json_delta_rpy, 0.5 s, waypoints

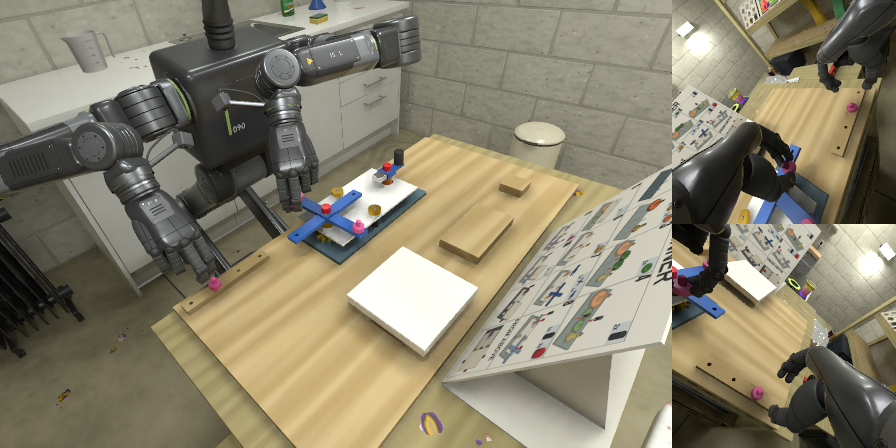R 390 -344 92, 0 0 -100, 100 0 0, 40, tips 15 19 124, 24 74 126, 6 74 125, -9 40 66, -22 39 59. L 420 -149 124, 1 0 -100, -82 57 -1, 13, tips 15 -33 124, 24 -60 125, 6 -60 125, -10 -43 56, -22 -41 51. Base. Camera 879 -467 519, -57 52 -64, 72 69 -8

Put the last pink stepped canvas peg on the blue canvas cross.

{"right": {"position": {"x": 0.5, "y": 16.3, "z": -19.4}, "rotation": {"roll": 0.4, "pitch": -0.1, "yaw": 0.0}, "thumb": {"thumb_x": 0.1, "thumb_y": -0.2, "thumb_z": 0.0}, "index": {"index_x": 0.0, "index_y": -0.4, "index_z": 0.0}, "middle": {"middle_x": 0.0, "middle_y": 0.2, "middle_z": 0.0}, "ring": {"ring_x": -0.1, "ring_y": -0.1, "ring_z": -0.8}, "little": {"little_x": 0.3, "little_y": 0.0, "little_z": -0.6}}, "left": {"position": {"x": 22.8, "y": 107.2, "z": 2.1}, "rotation": {"roll": 0.3, "pitch": 0.2, "yaw": 0.0}, "grip": 0.00, "thumb": {"thumb_x": 2.0, "thumb_y": -16.0, "thumb_z": -5.0}, "index": {"index_x": -1.7, "index_y": 8.7, "index_z": -3.0}, "middle": {"middle_x": 0.0, "middle_y": 8.0, "middle_z": -3.0}, "ring": {"ring_x": -0.5, "ring_y": 0.5, "ring_z": 0.4}, "little": {"little_x": 0.5, "little_y": 0.2, "little_z": 0.7}}, "base": {"forward": 0.1, "left": -0.1, "turn_left": 0.0}}
